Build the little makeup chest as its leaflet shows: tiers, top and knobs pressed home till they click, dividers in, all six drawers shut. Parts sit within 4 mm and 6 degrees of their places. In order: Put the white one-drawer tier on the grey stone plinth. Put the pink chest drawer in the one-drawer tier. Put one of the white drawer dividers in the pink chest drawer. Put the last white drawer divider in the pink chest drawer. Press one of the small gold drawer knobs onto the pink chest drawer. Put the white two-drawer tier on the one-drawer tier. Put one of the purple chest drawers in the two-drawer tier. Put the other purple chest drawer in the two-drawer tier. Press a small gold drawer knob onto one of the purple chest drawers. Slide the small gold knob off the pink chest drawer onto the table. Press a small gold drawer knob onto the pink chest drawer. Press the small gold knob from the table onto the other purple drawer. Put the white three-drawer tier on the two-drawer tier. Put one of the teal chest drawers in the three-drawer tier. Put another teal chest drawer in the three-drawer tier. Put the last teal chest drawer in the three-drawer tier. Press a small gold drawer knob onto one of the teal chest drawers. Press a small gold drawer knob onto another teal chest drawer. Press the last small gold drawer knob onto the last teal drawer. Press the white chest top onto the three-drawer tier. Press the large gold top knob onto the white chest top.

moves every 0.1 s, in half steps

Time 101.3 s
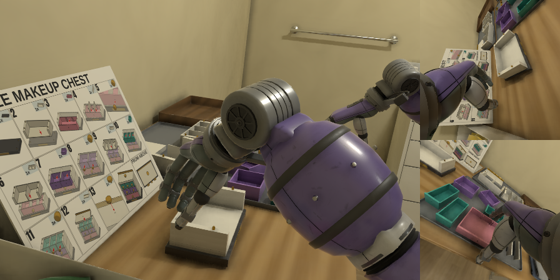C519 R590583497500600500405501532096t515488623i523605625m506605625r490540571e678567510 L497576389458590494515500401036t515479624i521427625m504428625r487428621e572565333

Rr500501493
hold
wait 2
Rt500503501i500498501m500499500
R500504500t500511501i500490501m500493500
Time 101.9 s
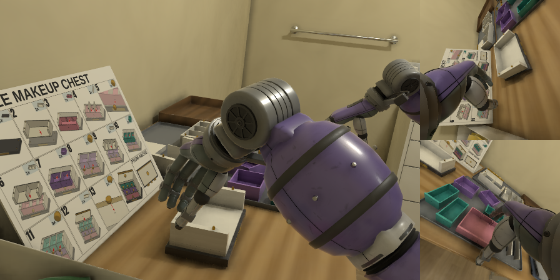C519 R590583497500600500405501532096t515488623i524606624m506606625r490541566e678567510 L497576389458590494515500401036t515479624i521427625m504428625r487428621e572565333

R500510500t500516501i500484501m500488500
R500516500t500514500m500488500
R500520498t500512500i500490500m500488500
R500520498502500500500t500513500i500488500m500488500
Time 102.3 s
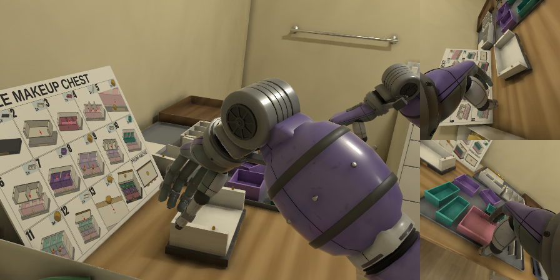C519 R590586497500600499405501532070t515505624i523589625m506592625r490541566e679568509 L497576389458590494515500401036t515479624i521427625m504428625r487428621e572565333

R500520498t500513500i500488500m500488500
R500520498t500512500i500488500m500488500
R500520498t500510500i500488500m500488500
R500516500t500508500i500495500m500488500
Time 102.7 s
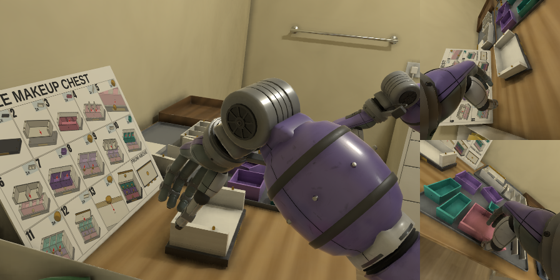C519 R590590496500600500405500532039t515520624i523573625m506576625r490541566e680570508 L497576389458590494515500401036t515479624i521427625m504428625r487428621e572565333

R498512500t500502500i500495500m500495500
Rt500502500m500496500
Rt501503499i500496499m500498499r500500499
Rt502515496i499492498m500492497r500500497
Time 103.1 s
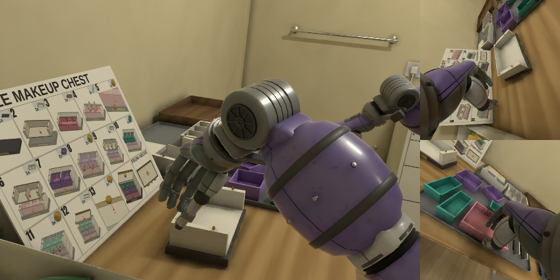C519 R590592496500600500405500532029t515525624i523568625m506569625r490541566e681571507 L497576389458590494515500401036t515479624i521427625m504428625r487428621e572565333

Rt500501500i500499500m500499500r500499500
Rt500508498i500496499m500496499r500500499
Rt499493502i501504501m500503502r500500502
Rr500500501
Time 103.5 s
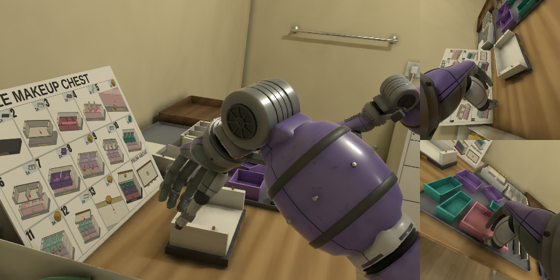C519 R590592496500600500405500532018t515532623i523564624m506565624r490540565e681571507 L497576389458590494515500401036t515479624i521427625m504428625r487428621e572565333

R502504500
R502510500
R500514500
R500514500
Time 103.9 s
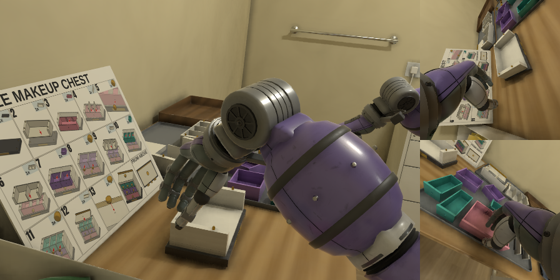C519 R590594496500600500405500532027t515526624i524568625m506568625r490540566e681571507 L497576389458590494515500401036t515479624i521427625m504428625r487428621e572565333

R500516500
R500516502
R501516502
R501516502
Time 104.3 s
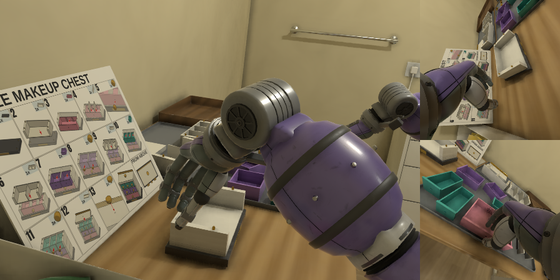C519 R590597497500600500405500532027t515526624i524568625m506568625r490540566e683573505 L497576389458590494515500401036t515479624i521427625m504428625r487428621e572565333

R501514502
R502510500
hold
R500502500
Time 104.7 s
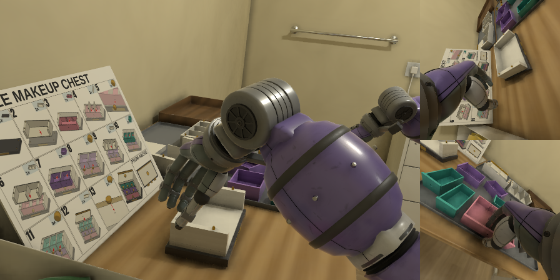C519 R590599497500600500405500532027t515526624i524568625m506568625r490540566e684573505 L497576389458590494515500401036t515479624i521427625m504428625r487428621e572565333

hold
hold
Rt500503500i500498500m500497500
Rt500505500i500496500m500495500
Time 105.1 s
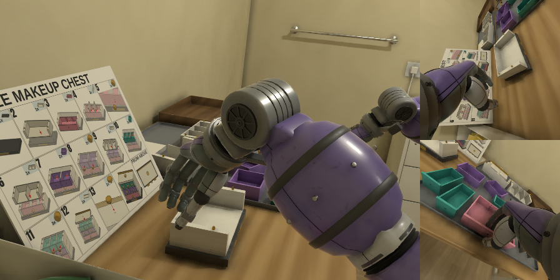C519 R590599497500600500405500532026t515526624i524568625m506567625r490540566e684573505 L497576389458590494515500401036t515479624i521427625m504428625r487428621e572565333

Ri500495500m500495500
Rt500504500i500495500m500495500
Rt500504500i500495500m500495500
Ri500495500m500495500
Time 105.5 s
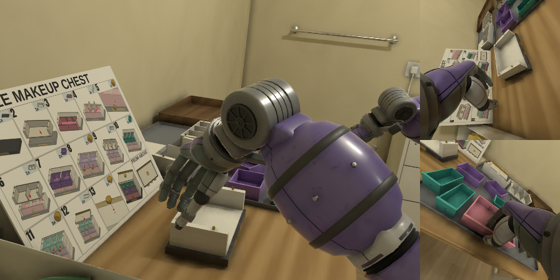C519 R590599497500600500405500532013t515532624i524561625m506560626r490540566e684573505 L497576389458590494515500401036t515479624i521427625m504428625r487428621e572565333

Rt500504500i500495500m500495500
Rt500504500i500495500m500495500
Rt500504500i500495500m500495500
Rt500504500i500495500m500494499
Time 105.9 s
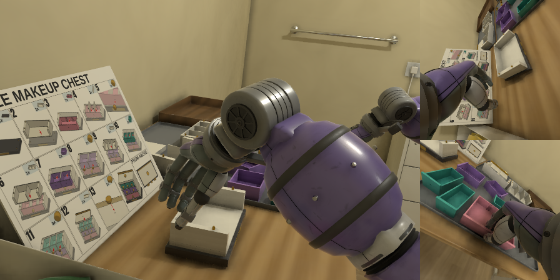C519 R590599497500600500405500532003t515536624i524555626m506554626r490540566e684573505 L497576389458590494515500401036t515479624i521427625m504428625r487428621e572565333

Rt500504500i500495500m500499499
Rt501508497i499496498m500496497
R500500500t502523490i497490495m499490494r500500497
Rt505535481i495484491m499483490
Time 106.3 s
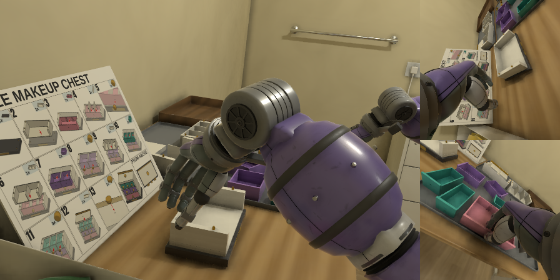C519 R590599497500600500405500532000t515539624i524553625m506553625r490540564e684573505 L497576389458590494515500401036t515479624i521427625m504428625r487428621e572565333

Rt505537480i495482491m499482490r500500497
Ri497481490r500500497
Ri498480490
Rr500500497
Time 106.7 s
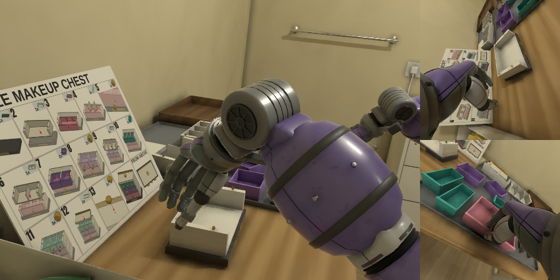C519 R590599497500600500405500532000t515539624i523553625m505552625r490540561e684573505 L497576389458590494515500401036t515479624i521427625m504428625r487428621e572565333

Rr500501497
hold
R500496500t504536479i495482491r500501497
R500492500
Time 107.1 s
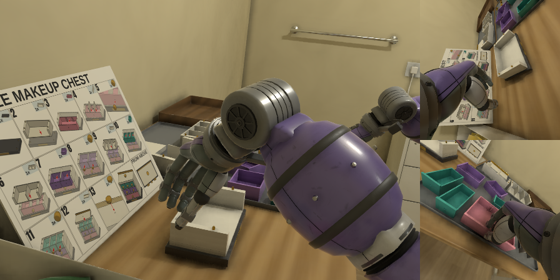C519 R590599497500600500405500532000t516539624i526552625m505552625r490541557e684573505 L497576389458590494515500401036t515479624i521427625m504428625r487428621e572565333

R500488502
R500484500i493483492r500501499
R500482500
R500482500
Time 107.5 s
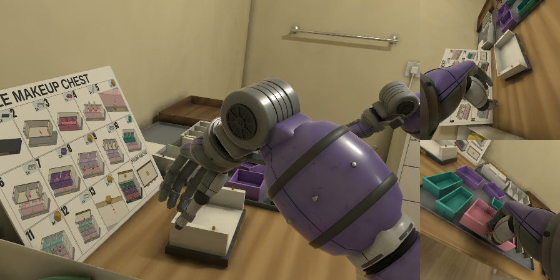C519 R590596497500600501405500532000t515540623i523554626m505553625r490542556e683572506 L497576389458590494515500401036t515479624i521427625m504428625r487428621e572565333

R500480500t505534481i495481490m499482489r500501500
R500476500
R500470500
R500466500
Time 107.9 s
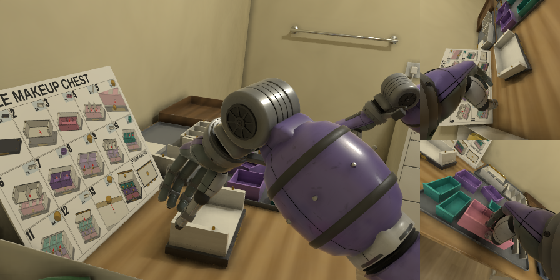C519 R590590497500600500405500532000t515540623i526553625m507554626r490543556e681570507 L497576389458590494515500401036t515479624i521427625m504428625r487428621e572565333

R500466502m498480487
R500470500
R500476500
R500482500
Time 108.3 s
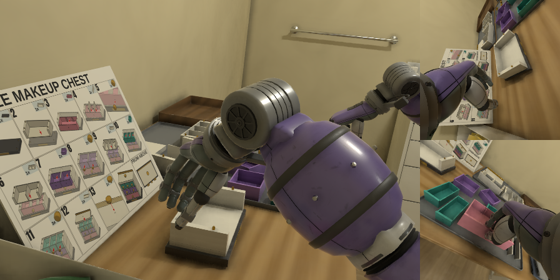C519 R590584497500600500405500532000t515540623i526553625m506554626r490543556e679567510 L497576389458590494515500401036t515479624i521427625m504428625r487428621e572565333

R500490500
hold
hold
R500498498501500504500
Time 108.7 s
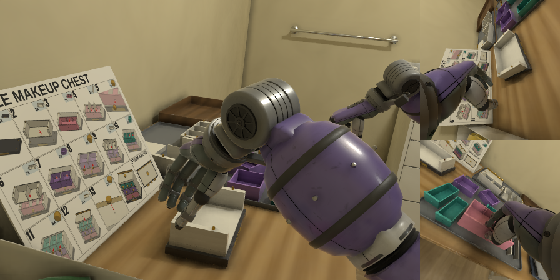C519 R590583497500600500405500532000t515540623i526553625m506554626r490543556e679567510 L497576389458590494515500401036t515479624i521427625m504428625r487428621e572565333

R499498498503500507500
R497498495504500507500
R497496495506500508500
R497496493506500510500
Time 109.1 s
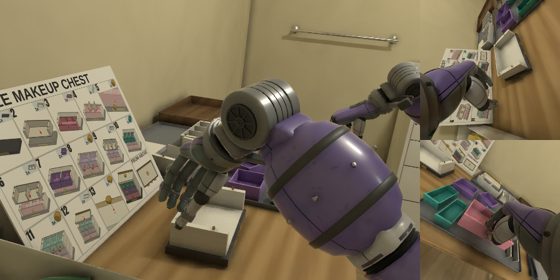C519 R590583496495600504405493532000t515540623i526553625m506554626r490543556e680568509 L497576389458590494515500401036t515479624i521427625m504428625r487428621e572565333

R497496493506500510500
R499496494506500510500
R499496494506500510500
R499496496506500510500t506534482i493481490m498479487
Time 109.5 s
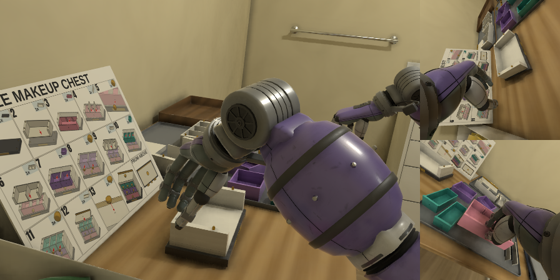C519 R589582495488599508406486531000t515540623i526553625m506554626r490543556e682570507 L497576389458590494515500401036t515479624i521427625m504428625r487428621e572565333

R499496496506500510500
R499496494506498510500
R499496494506498510500
R497498495504500507500
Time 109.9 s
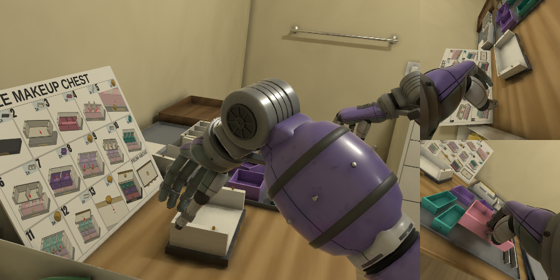C519 R589581494481597513407478530000t515540623i523553625m507554626r490543556e684572506 L497576389458590494515500401036t515479624i521427625m504428625r487428621e572565333

R496498499503500507500
hold
R500500500502500500500
hold
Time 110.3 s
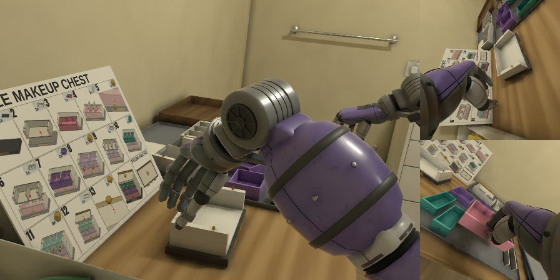C519 R588581494479597514408476529000t515540623i523553625m507554626r490543556e685573505 L497576389458590494515500401036t515479624i521427625m504428625r487428621e572565333

hold
hold
hold
R494498490
R492498490
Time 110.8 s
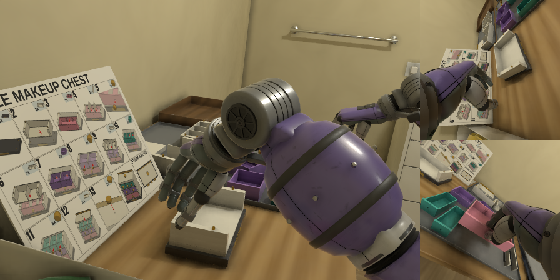C519 R587581493479597514407476529000t515540623i523553625m507553626r490543556e684573505 L497576389458590494515500401036t515479624i521427625m504428625r487428621e572565333

R495498495
hold
hold
R489500493500498500500
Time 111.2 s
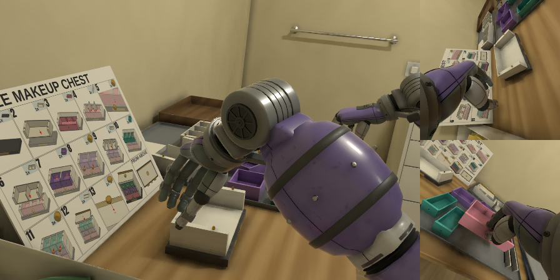C519 R587581493479597514407476529000t515540623i523553625m507553626r490543556e683573505 L497576389458590494515500401036t515479624i521427625m504428625r487428621e572565333

R476502488500496500500
R463500483500496502500
R454498477500496502500
R451496474500494500500
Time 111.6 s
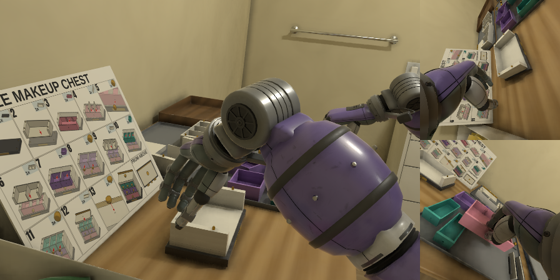C519 R578581489479597513407476527000t515540623i523553625m507553626r490543556e674574506 L497576389458590494515500401036t515479624i521427625m504428625r487428621e572565333

R451496474500494500500
R457500472500496502500
R463500465500496502500
R471500456
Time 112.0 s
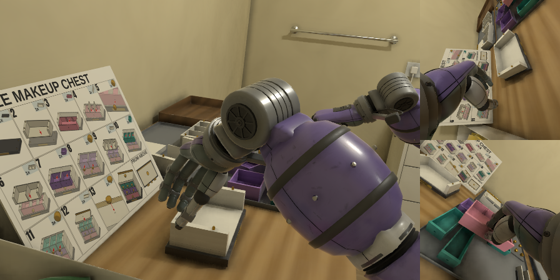C519 R569581482478597512406476523000t515540623i523553625m507553626r490543556e661577504 L497576389458590494515500401036t515479624i521427625m504428625r487428621e572565333

R475500449500498500500
R480500444t506533482m497479486
R482498443
R481500438
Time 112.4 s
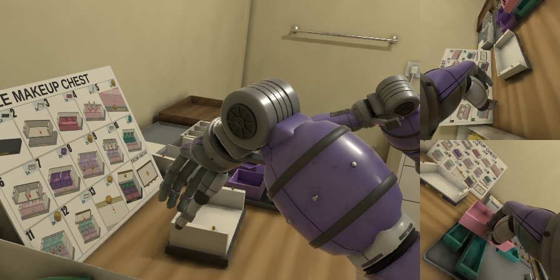C519 R565581470479597512406476523000t516540623i523553625m507553626r490543556e650581498 L497576389458590494515500401036t515479624i521427625m504428625r487428621e572565333

R481500438
R481500438
R481498438
R481500438
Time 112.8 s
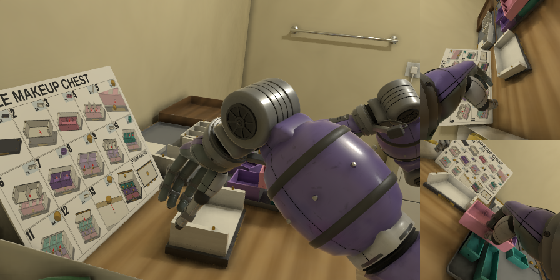C519 R561582457479597512406476523000t516540623i523553625m507553625r490543556e639585489 L497576389458590494515500401036t515479624i521427625m504428625r487428621e572565333

R483500441
R483500441
R485500441
R485502441
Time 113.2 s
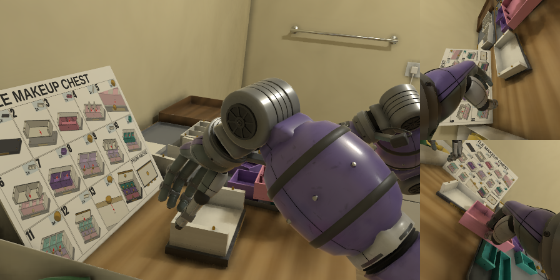C519 R557582444479597512406476523000t516540623i523553625m507553625r490543556e630586480 L497576389458590494515500401036t515479624i521427625m504428625r487428621e572565333

R486504443e467500464
R486504445
R485506447
R487506450
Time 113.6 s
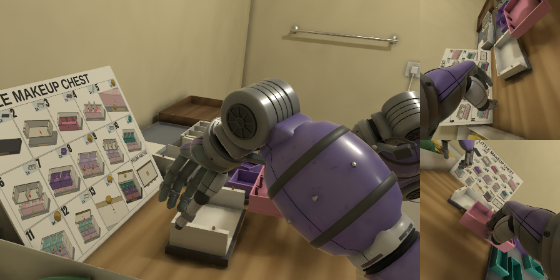C519 R554583432479597512406476523000t516540623i523553625m507553625r490543556e623587472 L497576389458590494515500401036t515479624i521427625m504428625r487428621e572565333

R487508450t504533482
R488510454
R486514454
R488514456
